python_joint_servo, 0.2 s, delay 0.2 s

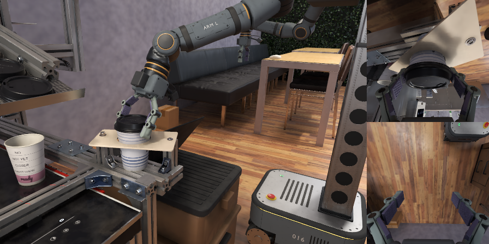R joints 18 25 83 25 -102 -3, 504 -374 805, 0 0 -100, 0 100 0, 106. L joints 16 49 36 25 -46 51, 385 768 731, 11 51 -85, -98 21 0, 93. Torso joints 719. Camera -35 1218 957, 49 -81 -32, -85 -52 2
right.servo_j([0.316, 0.444, 1.446, 0.429, -1.773, -0.056])
right.gripper.move(0.106)
left.servo_j([0.271, 0.852, 0.621, 0.440, -0.800, 0.891])
left.gripper.move(0.093)
torso.move(0.719)

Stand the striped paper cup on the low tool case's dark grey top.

right.servo_j([0.314, 0.446, 1.448, 0.431, -1.773, -0.055])
left.servo_j([0.191, 0.894, 0.730, 0.489, -0.839, 0.937])
left.gripper.move(0.086)
